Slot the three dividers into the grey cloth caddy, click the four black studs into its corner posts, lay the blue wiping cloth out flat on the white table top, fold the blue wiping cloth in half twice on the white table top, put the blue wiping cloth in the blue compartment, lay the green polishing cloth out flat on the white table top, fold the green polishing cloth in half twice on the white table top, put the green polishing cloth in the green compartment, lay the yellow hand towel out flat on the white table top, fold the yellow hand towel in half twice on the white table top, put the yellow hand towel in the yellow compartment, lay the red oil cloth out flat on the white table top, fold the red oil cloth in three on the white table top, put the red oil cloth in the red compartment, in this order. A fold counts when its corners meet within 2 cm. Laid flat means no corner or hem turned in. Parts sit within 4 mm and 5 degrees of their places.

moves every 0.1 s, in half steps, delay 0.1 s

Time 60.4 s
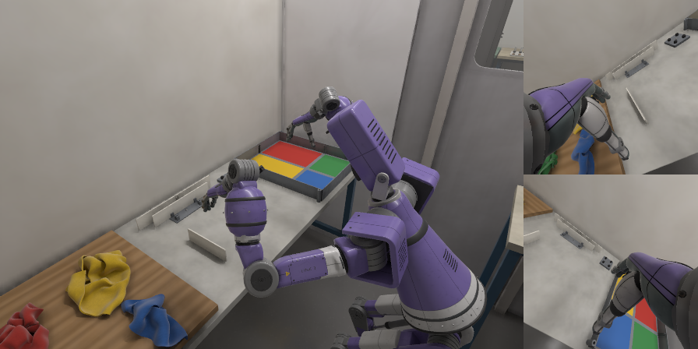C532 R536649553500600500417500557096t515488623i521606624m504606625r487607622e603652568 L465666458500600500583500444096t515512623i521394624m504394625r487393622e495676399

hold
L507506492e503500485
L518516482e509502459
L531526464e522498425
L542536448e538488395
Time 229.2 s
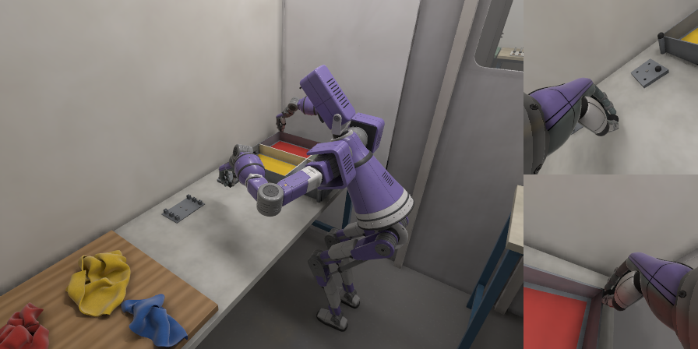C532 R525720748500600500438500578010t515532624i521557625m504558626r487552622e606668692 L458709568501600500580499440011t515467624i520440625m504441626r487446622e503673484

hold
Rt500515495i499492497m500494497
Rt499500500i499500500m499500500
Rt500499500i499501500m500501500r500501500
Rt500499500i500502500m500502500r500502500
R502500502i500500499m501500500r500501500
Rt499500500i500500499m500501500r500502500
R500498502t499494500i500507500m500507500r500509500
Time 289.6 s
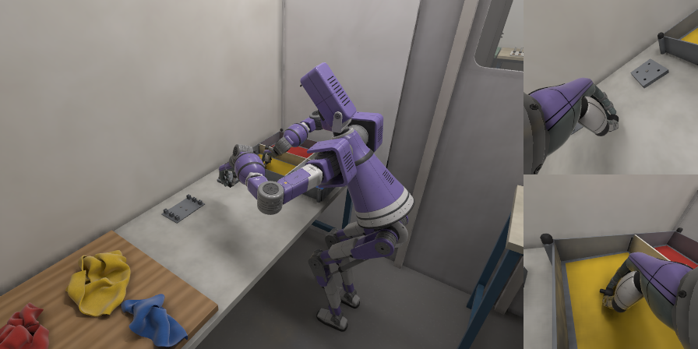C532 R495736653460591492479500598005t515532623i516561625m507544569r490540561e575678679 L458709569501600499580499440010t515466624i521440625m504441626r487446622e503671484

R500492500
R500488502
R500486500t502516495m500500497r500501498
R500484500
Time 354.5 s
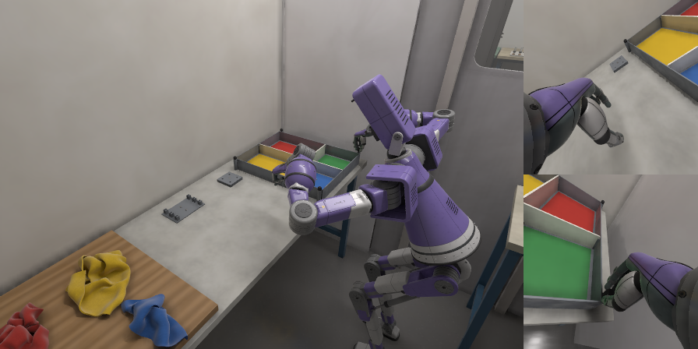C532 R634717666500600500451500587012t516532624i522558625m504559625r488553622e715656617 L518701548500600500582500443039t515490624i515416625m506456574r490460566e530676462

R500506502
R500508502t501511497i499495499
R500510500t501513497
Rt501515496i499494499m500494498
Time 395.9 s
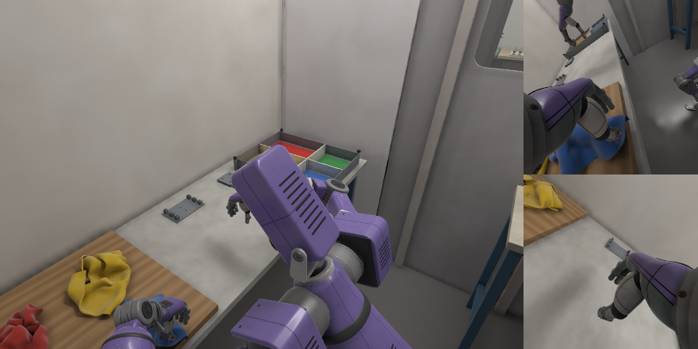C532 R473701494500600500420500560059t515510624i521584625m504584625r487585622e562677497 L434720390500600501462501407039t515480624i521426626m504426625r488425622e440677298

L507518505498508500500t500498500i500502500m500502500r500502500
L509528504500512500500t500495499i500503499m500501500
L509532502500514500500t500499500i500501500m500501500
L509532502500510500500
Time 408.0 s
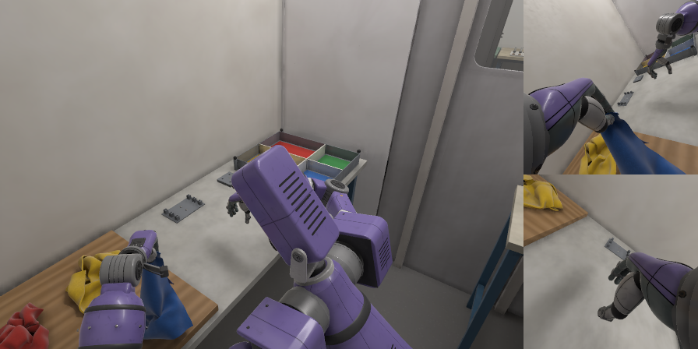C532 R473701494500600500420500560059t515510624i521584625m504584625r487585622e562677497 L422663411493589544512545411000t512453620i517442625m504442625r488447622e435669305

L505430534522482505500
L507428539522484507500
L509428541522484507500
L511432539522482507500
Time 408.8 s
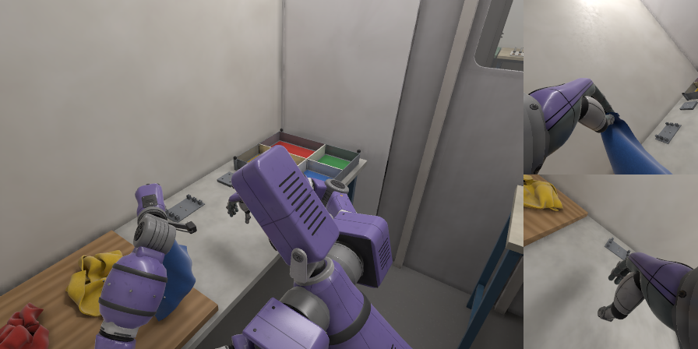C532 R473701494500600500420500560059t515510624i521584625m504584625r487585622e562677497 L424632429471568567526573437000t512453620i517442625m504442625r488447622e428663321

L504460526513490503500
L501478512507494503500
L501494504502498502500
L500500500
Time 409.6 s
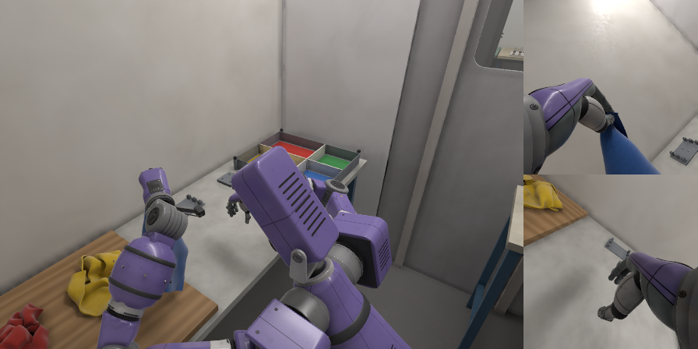C532 R473701494500600500420500560059t515510624i521584625m504584625r487585622e562678497 L425624434465562570528578444000t512453620i517442625m504442625r488447622e427659330

hold
hold
hold
hold
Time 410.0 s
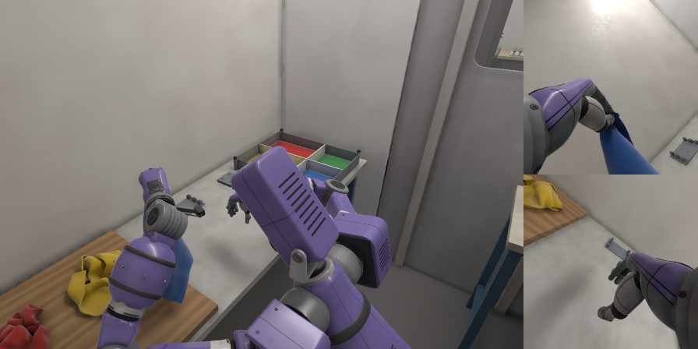C532 R473701494500600500420500560059t515510624i521584625m504584625r487585622e562678497 L425624434465562570528578444000t512453620i517442625m504442625r488447622e427659330

hold
hold
hold
hold
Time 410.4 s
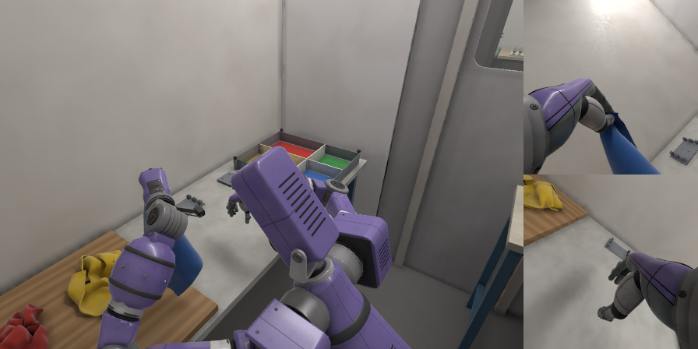C532 R473701494500600500420500560059t515510624i521584625m504584625r487585622e562678497 L425624434465562570528578444000t512453620i517442625m504442625r488447622e427659330

B500498500
B500495500
B500492500
B499488501
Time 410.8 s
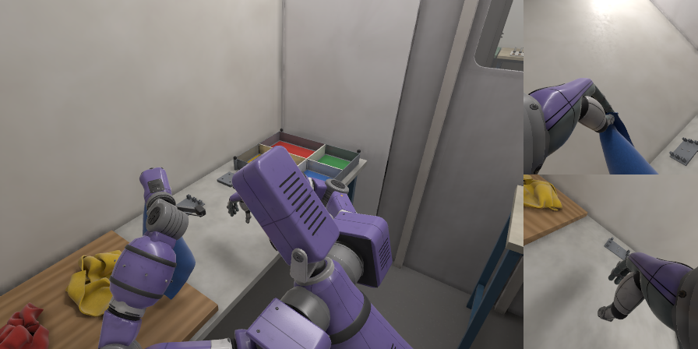C532 R474701495500600500420500560059t515510624i521584625m504584625r487585622e563678498 L426624435465562570528578444000t512453620i517442625m504442625r488447622e427659331

B499484501
B499481501
B499478500
B499475500
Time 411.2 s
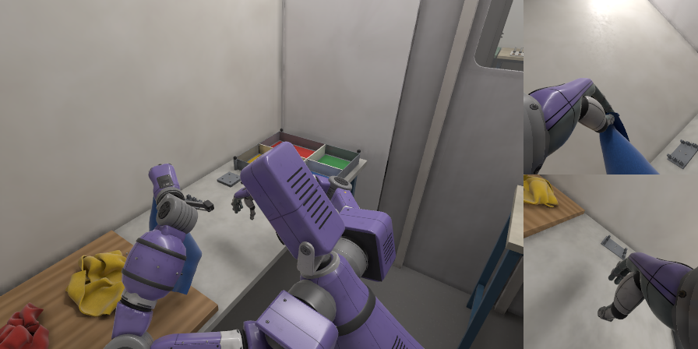C532 R479701500500600500420500560059t515510624i521584625m504584625r487585622e567678503 L430624440465562570528578445000t512453620i517442625m504442625r488447622e432659336

B499472501
B499469502
B499468501
B498467501
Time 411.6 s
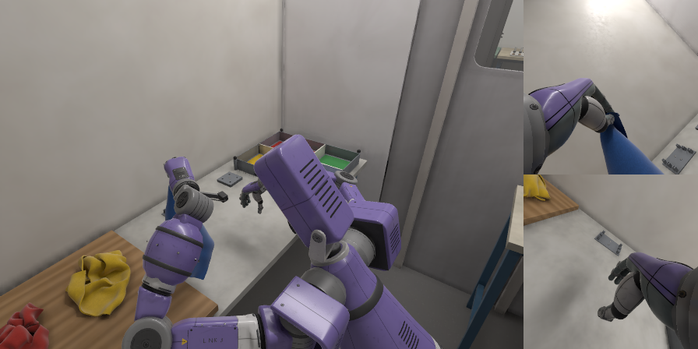C532 R486701510500600500420500560059t515510624i521584625m504584625r487585622e574678512 L438624450465562570528578445000t512453620i517442625m504442625r488447622e439659345

B498465501
B498463501
B498462501
B499462502
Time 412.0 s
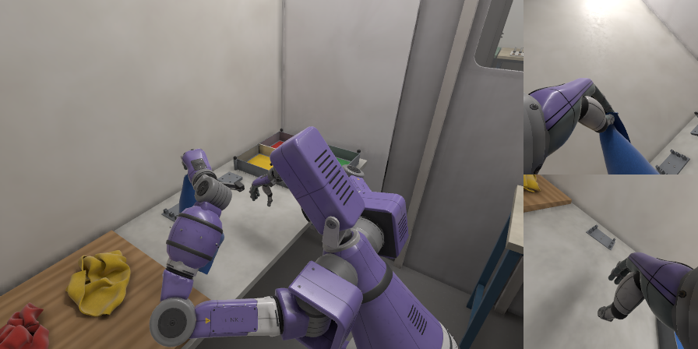C532 R496701522500600500420500560059t515510624i521584625m504584625r487585622e584678524 L448624461464562570528578445000t512453620i517442625m504442625r488447622e449659356

B499461502
B498461501
B498462501
B498463501
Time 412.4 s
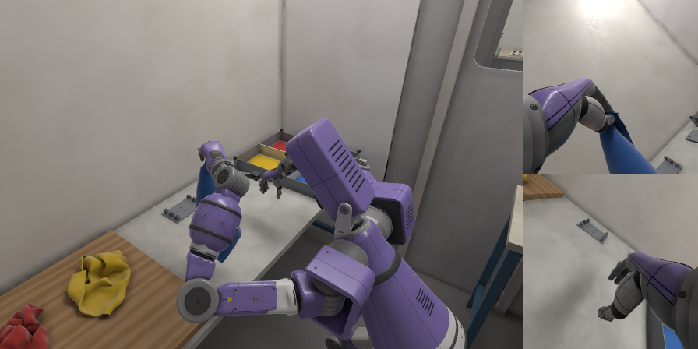C532 R506701535500600500419500559059t515510624i521584625m504584625r487585622e593678537 L458624474464562570529578445000t512453620i517442625m504442625r488447622e460659369

B499464501
B499465501
B499467501
B498470501
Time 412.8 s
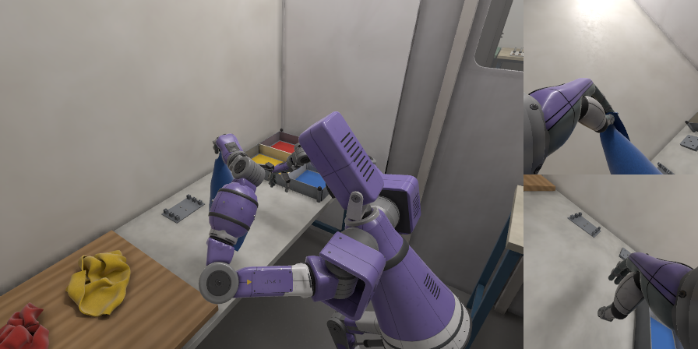C532 R515701547500600500419500559059t515510624i521584625m504584625r487585622e603678550 L468624486464562569529578445000t512453620i517442625m504442625r488447622e470659381

B498472501
B499475501
B499478501
L498500500 B499481501
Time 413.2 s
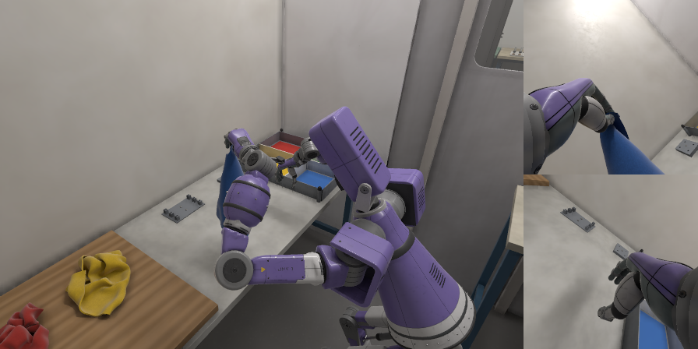C532 R523701556500600500419500559059t515510624i521584625m504584625r487585622e611678559 L475624495464562569529578445000t512453620i517442625m504442625r488447622e478659390

B500485501
B500488500
B499491500
B499494500
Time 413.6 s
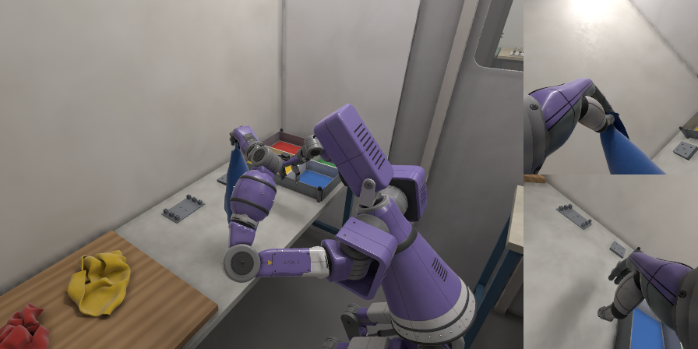C532 R526701561500600500419500559059t515510624i521584625m504584625r487585622e615678565 L479624500463562569529578445000t512453620i517442625m504442625r488447622e483659395

hold
hold
hold
hold
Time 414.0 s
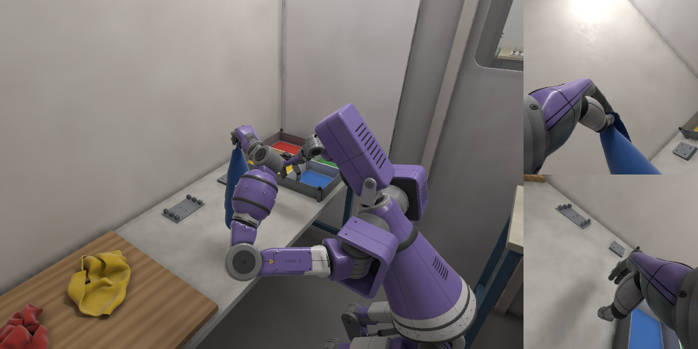C532 R527701561500600500419500559059t515510624i521584625m504584625r487585622e616678566 L480624500463562569529578445000t512453620i517442625m504442625r488447622e484659397

hold
hold
hold
hold
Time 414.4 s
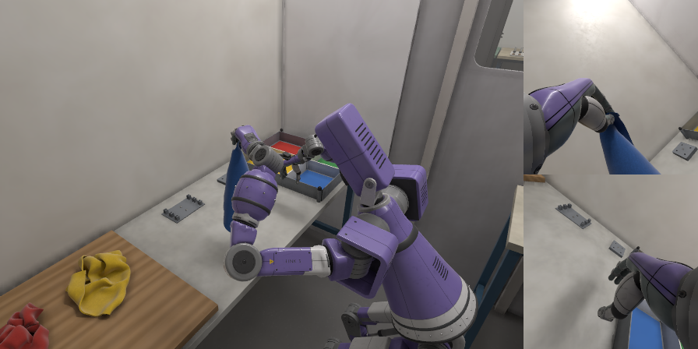C532 R527701561500600500419500559059t515510624i521584625m504584625r487585622e616678566 L480624500463562569529578445000t512453620i517442625m504442625r488447622e484659397

hold
R497498495497498505500t500499500
R495496489492496512500i500501500m500501500r500501500
R494494483488492519500
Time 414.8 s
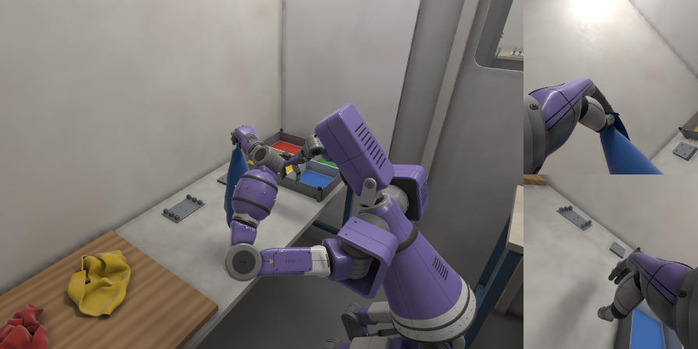C532 R526700560497600499418499558060t515509624i521584625m504584625r487585622e616678566 L480624500463562569529578445000t512453620i517442625m504442625r488447622e484659397

R491492477485490524500t500498500i500502500m500501500
R490488475485490526500i500501500m500501500
R490488474484492528500i500501500m500501500r500501500
R488490474484492528500
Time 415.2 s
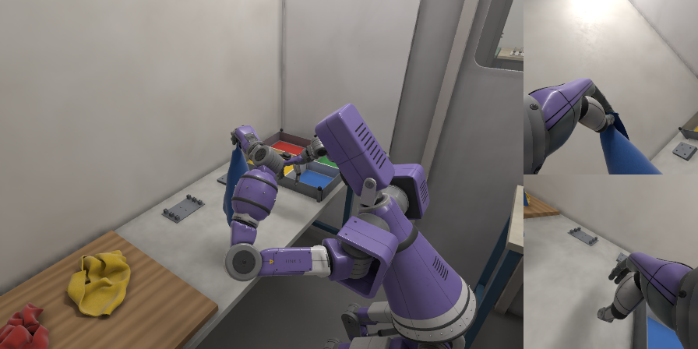C532 R524698555480597488415490552063t515508624i521586625m504586625r487586622e622680565 L480624500463562569529578445000t512453620i517442625m504442625r488447622e484659397

R488490476483490526500t500499500i500501500m500502500r500502500
R488490476483490526500m500501500
R486490474484490528500t500498500i500502500m500502500
R486492472484490528500
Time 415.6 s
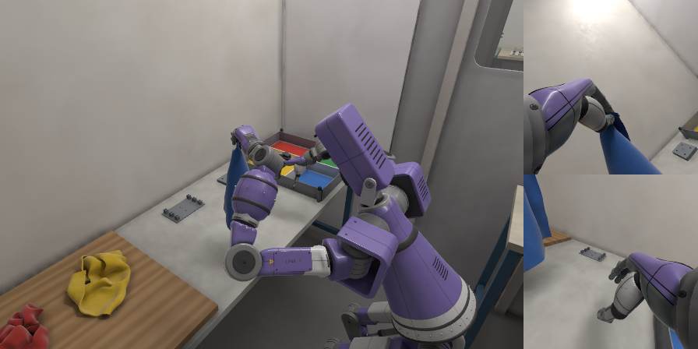C532 R520696549463589474415479548065t515507624i521586625m504587625r487588622e629682564 L480624500463562569529578445000t512453620i517442625m504442625r488447622e484659397

R488492472483490526500r500501500
R488492474483490526500
R488492474484490528500t500499500i500501500m500501500r500502500
R488492474483490526500
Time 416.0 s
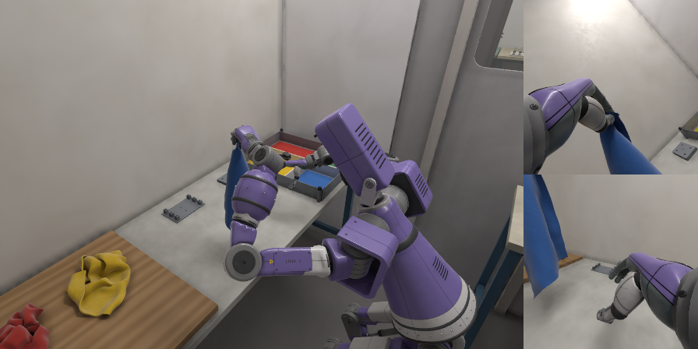C532 R517693543448576460417467545067t515506624i521588625m504588625r487588622e633685563 L480624500463562569529578445000t512453620i517442625m504442625r488447622e484659397

R488490474485490526500t500499500i500501500e509510496
R489492480488492521500
R493496485491494516500
hold
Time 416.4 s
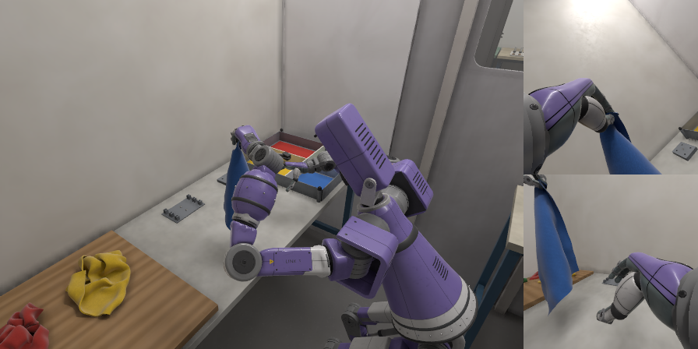C532 R514691537439562450421457544069t515505624i521589625m504589625r487590622e635687562 L480624500463562569529578445000t512453620i517442625m504442625r488447622e484659397

R500500498497500503500
hold
hold
hold
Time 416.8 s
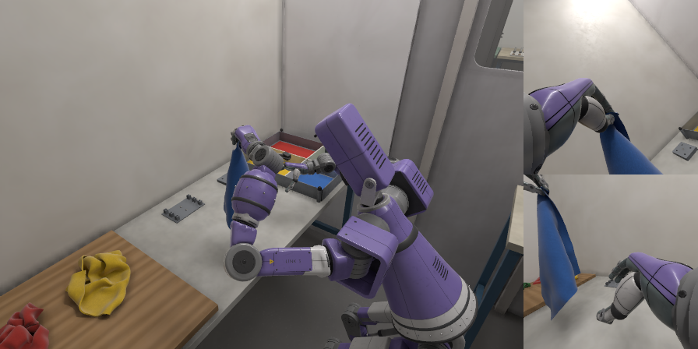C532 R514691537438559448422456544069t515505624i521589625m504589625r487590622e636688562 L480624500463562569529578445000t512453620i517442625m504442625r488447622e484659397

hold
hold
R502502500
hold
hold
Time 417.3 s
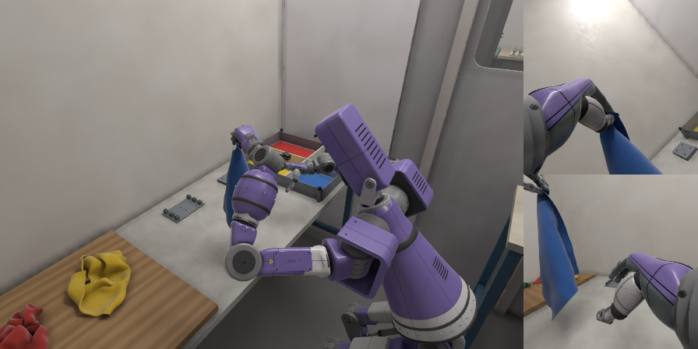C532 R514691537438559448422456544069t515505624i521589625m504589625r487590622e636688562 L480624500463562569529578445000t512453620i517442625m504442625r488447622e484659397

hold
hold
hold
hold
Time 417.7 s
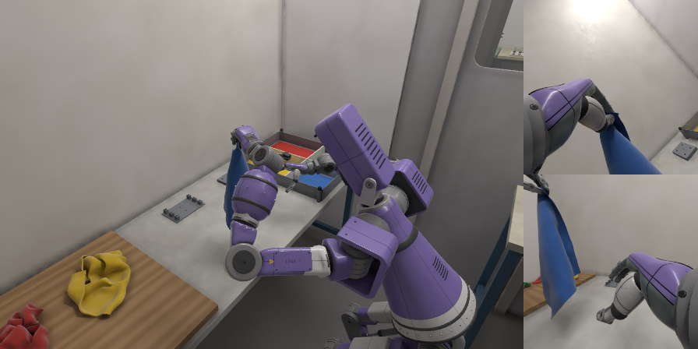C532 R514691537438559448422456544069t515505624i521589625m504589625r487590622e636688561 L480624500463562569529578445000t512453620i517442625m504442625r488447622e484659397

hold
hold
hold
hold
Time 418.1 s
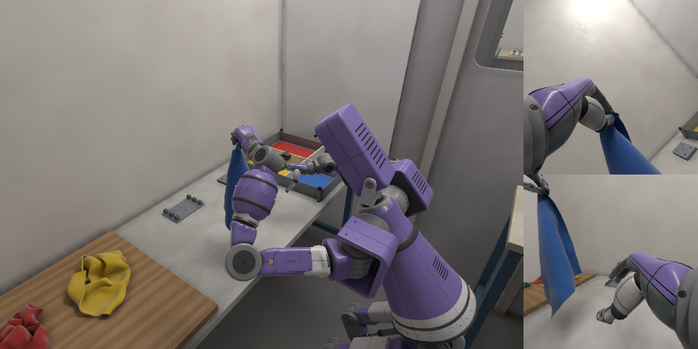C532 R514691537438559448422456544069t515505624i521589625m504589625r487590622e636688562 L480624500463562569529578445000t512453620i517442625m504442625r488447622e484659397

hold
hold
hold
hold
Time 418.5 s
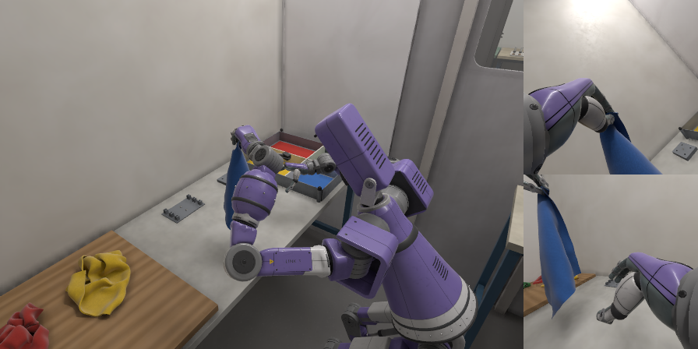C532 R514691537438559448422456544069t515505624i521589625m504589625r487590622e636688561 L480624500463562569529578445000t512453620i517442625m504442625r488447622e484659397

hold
hold
hold
hold
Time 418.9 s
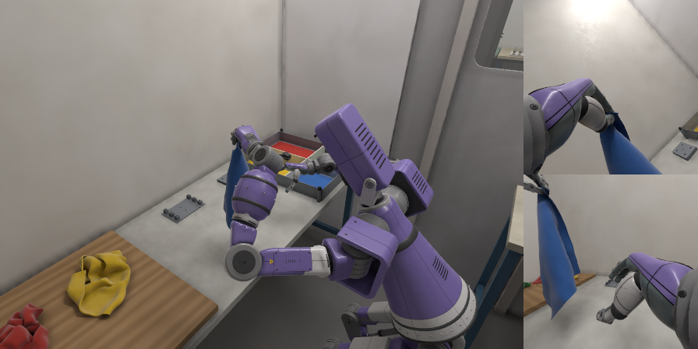C532 R514691537438559448422456544069t515505624i521589625m504589625r487590622e636688561 L480624500463562569529578445000t512453620i517442625m504442625r488447622e484659397

hold
hold
hold
hold
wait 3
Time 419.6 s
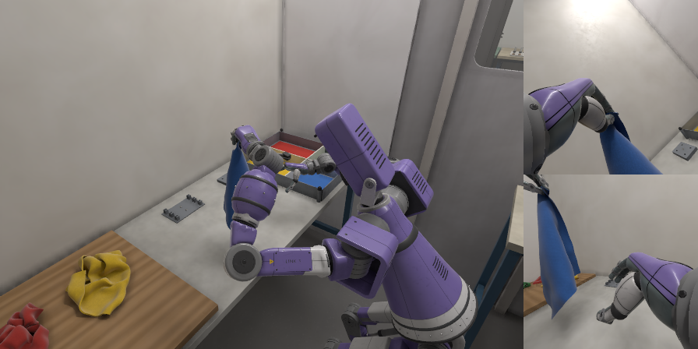C532 R514691537438559448422456544069t515505624i521589625m504589625r487590622e636688561 L480624500463562569529578445000t512453620i517442625m504442625r488447622e484659397

hold
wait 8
R498500498498498500500 L502500500500506500500
R498500498496498499500 L503500497500514500500
R498500498493498497500 L503502495500522500500
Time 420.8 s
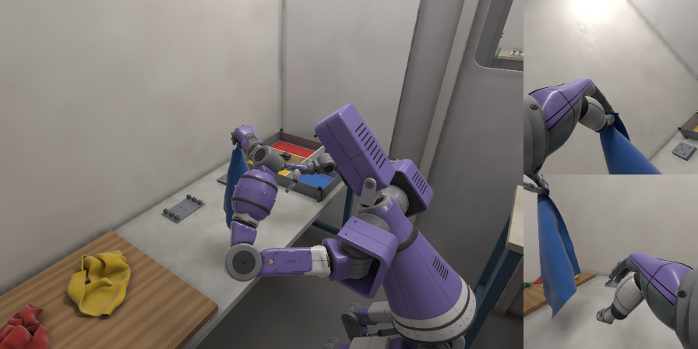C532 R514691536438559448421456544069t515505624i521589625m504589625r487590622e636688562 L480624500465562570528578444000t512453620i517442625m504442625r488447622e484659396

R500498498491496498500t500501500i500499500m500499500r500499500 L505502495500528500500
R500498498490496500500 L505502495500532500500
R498498498490496500500 L505500495500532500500
R498498498491496498500 L503500493500532500500
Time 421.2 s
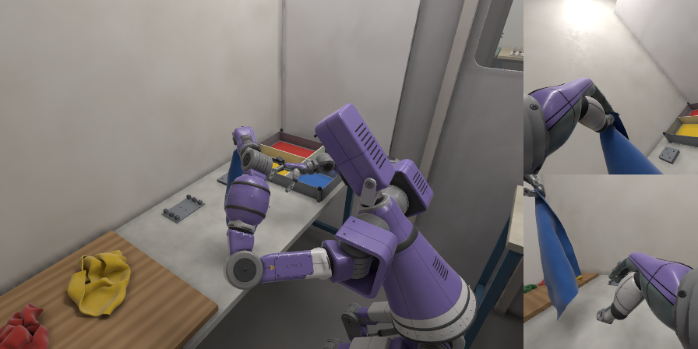C532 R514690536440556443420460545068t515505624i521588625m504588625r487589622e635688562 L482625499479562575516578440000t512453620i517442625m504442625r488447622e484662392

R498498498491496498500i500499500r500499500 L503502493500530500500
R500498498489496498500 L505502495500530500500
R500500498489496498500t500501500m500499500r500499500 L507502496500532498500
R500500498489496498500 L507502496500532498500
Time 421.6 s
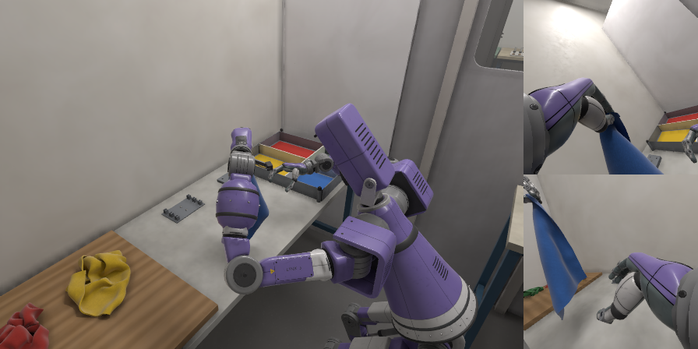C532 R514690535443552437418464545067t515506624i521587625m504588625r487588622e634688562 L483625498496562578502578438000t512453620i517442625m504442625r488447622e484665392

R497500497489496498500t500501500i500499500r500499500 L507502496500532500500
R498498498491496498500t500501500m500499500 L505502495500532500500
R498498498491496498500t500502500i500499500r500499500 L505502495500532500500e495508532
R500498500489498498500t500501500 L507500496500530500500
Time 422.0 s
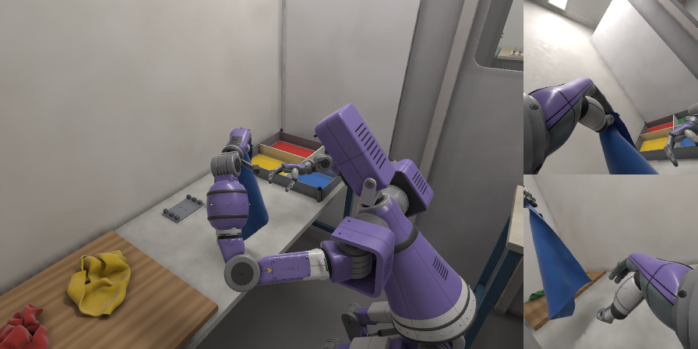C532 R513690534446548431416469545065t515506624i521587625m504587625r487587622e633690562 L485625497516562576487578439000t512453620i517442625m504442625r488447622e483669398

R500500498490498500500t500501500i500499500r500499500 L507500496500530500500
R500500498492496500500m500499500 L505502495500532500500
R498500498491496498500t500501500m501500500r500499500 L503502495500532500500
R498500498489496498500i500499500m500499500 L503502497500530500500
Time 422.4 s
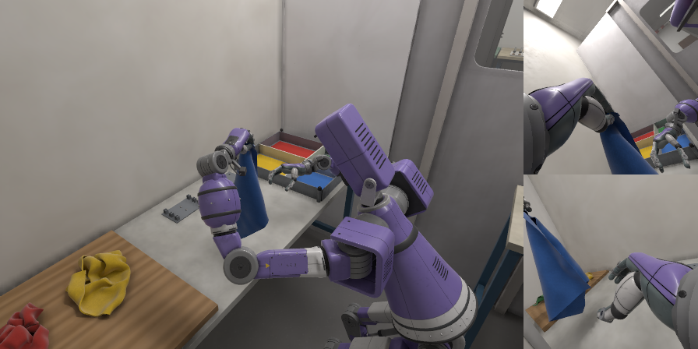C532 R513689534448544427415473545064t515508624i521586625m504586625r488587622e632691561 L488625496533562571473578444000t512453620i517442625m504442625r488447622e482670406

R497500497489496498500t500501500r500499500 L506502499500532500500
R497500497489496498500m500498500 L508502500500532500500
R498498498491496498500 L508502500498530500500
R500498498494496499500m500499500 L506502499498524500500
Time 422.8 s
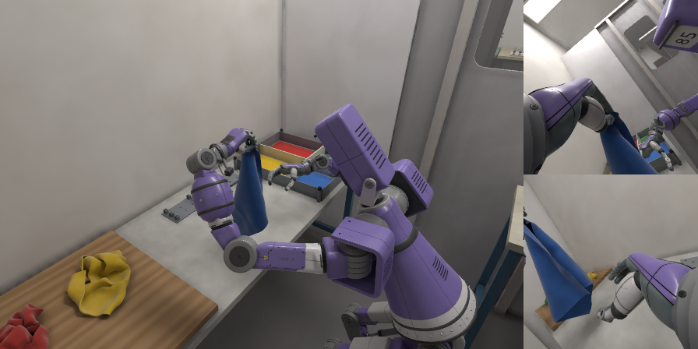C532 R513689533451538422413478544062t515508624i521585625m504585625r488586622e631694561 L489626495549562561461579452000t512453620i517442625m504442625r488447622e482669416

R502500498494498499500 L503500497500516502500
L502500498500510500500
R500498500
hold
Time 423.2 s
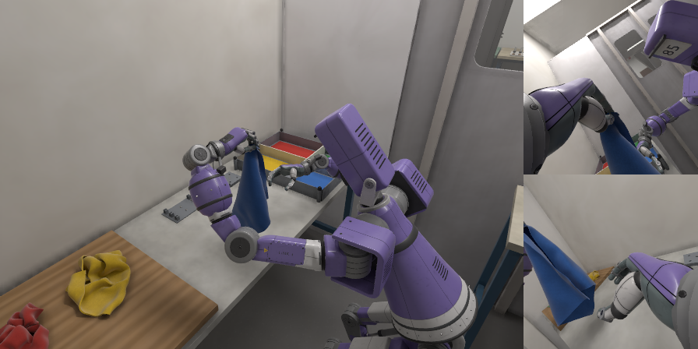C532 R513689533452535419412480544061t515508624i521585625m504585625r488586622e630695561 L490626494557562554455578458000t512453620i517442625m504442625r488447622e483667422

hold
hold
hold
hold
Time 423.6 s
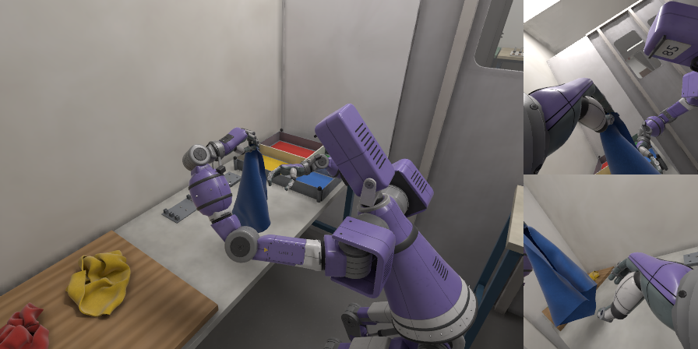C532 R513689533452535420412480544061t515508624i521585625m504585625r488586622e630695561 L490626494557562553455578458000t512453620i517442625m504442625r488447622e483667422

hold
hold
hold
R494500491t500502500i500499500r500498500
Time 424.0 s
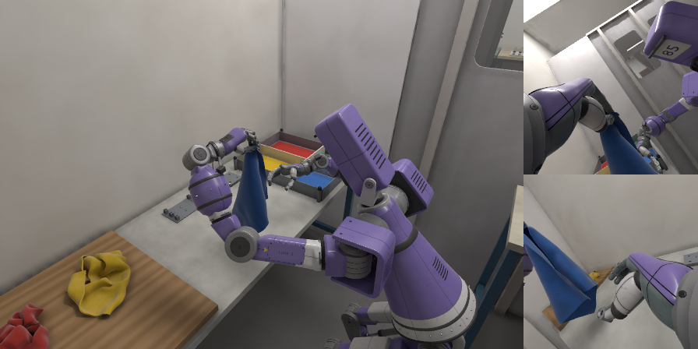C532 R513689533452535420412480544061t515508624i521585625m504585625r488586622e630695561 L490626494557562553455578457000t512453620i517442625m504442625r488447622e483667422

R485500479t500507500i500496500m500498500r500496500e487492505
R478500464t500503500i500497500r500498500
R472502457t500506500i500496500m500498500r500495500
R469500454t501516498i500490499m500494499
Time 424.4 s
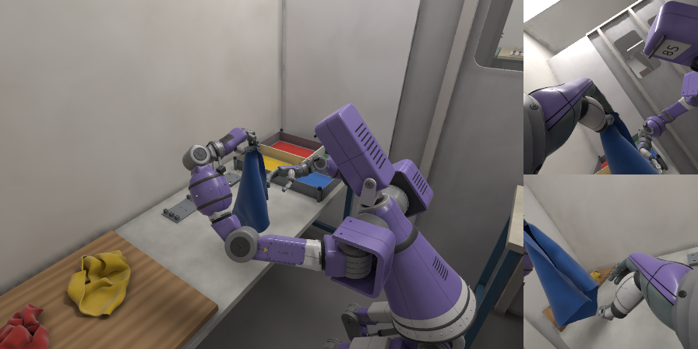C532 R510689528452535420412480543055t515513624i521582625m504583625r488583622e627693562 L490626494557562554455578457000t512453620i517442625m504442625r488447622e483667422

R470498456t500504500i500495500m500495500r500495500
R478498464i500500501m500499500
R486500474t499494501i500502501m500498501
R493500487
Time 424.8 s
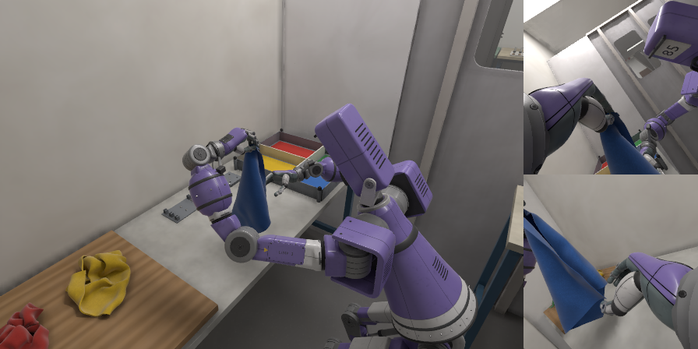C532 R504689519452535419412480543043t516520624i521577625m504579625r488578622e620694562 L490626494557562553455578457000t512453620i517442625m504442625r488447622e483667422

R497500495m500498500
hold
hold
hold
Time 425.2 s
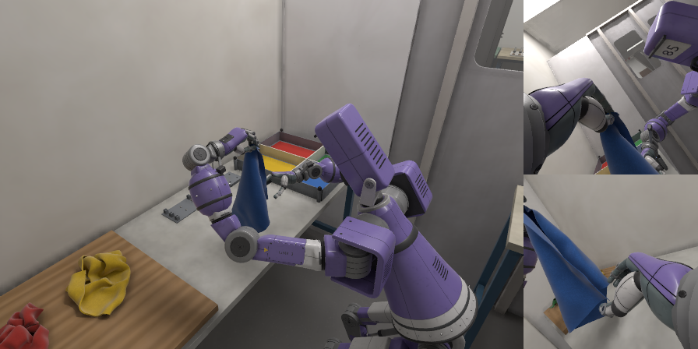C532 R503689517452535420412480544045t515517624i521577626m504577625r488577622e618694562 L490626494557562553455578457000t512453620i517442625m504442625r488447622e483667422

hold
hold
hold
hold
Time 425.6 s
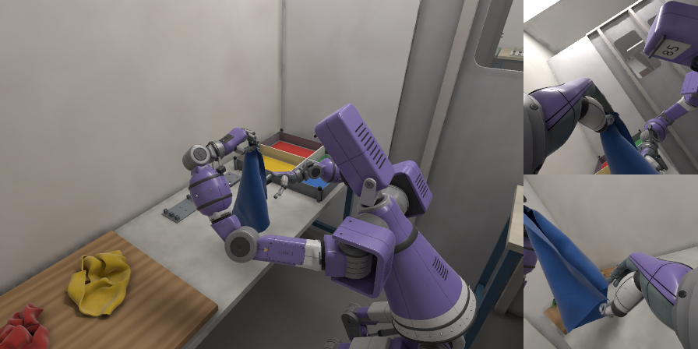C532 R503688517452535420412480544045t515517624i521577626m504577625r488577622e618694562 L490626494557562554455578457000t512453620i517442625m504442625r488447622e483667422

hold
hold
R494502491t500503500i500498500m500499500r500499500
R487502480t500507499i500495499m500498499r500497500
R484502475t500502500i500498500m500499500
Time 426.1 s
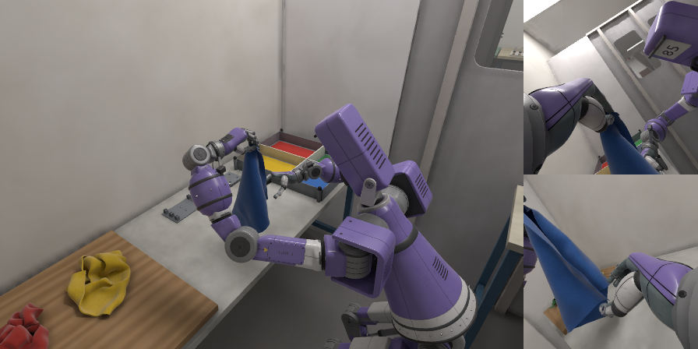C532 R502689517452535420412480544045t515517624i521577626m504577625r488577622e618694562 L491626494557562553455578457000t512453620i517442625m504442625r488447622e483667422

R485502479t500508499i500495499m500497500
R489502488t500498500i500501500m500499500
Ri500501500m500499500
R500500500
